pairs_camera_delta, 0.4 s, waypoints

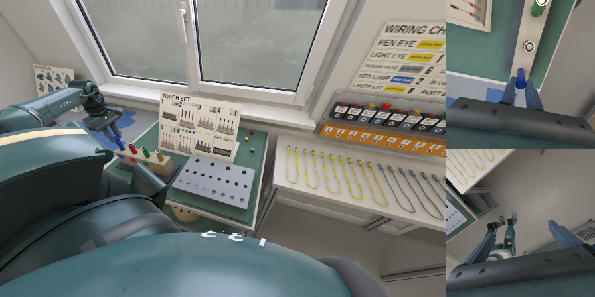R 481 74 57, 0 72 70, 79 43 -44, 110. L -471 -48 649, -1 72 69, -31 66 -69, 20. Base. Head 38 44. Camera 592, 0 -72 -70

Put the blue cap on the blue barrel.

R: position x=+0 y=-1 z=+0 | L: position x=+0 y=+2 z=+1 rotation rx=-0.3 ry=+25.9 rz=+24.4 grip=-6 | base forward=+0 left=+0 turn_left=+0.0 | head pan=-0.1 tilt=+0.0
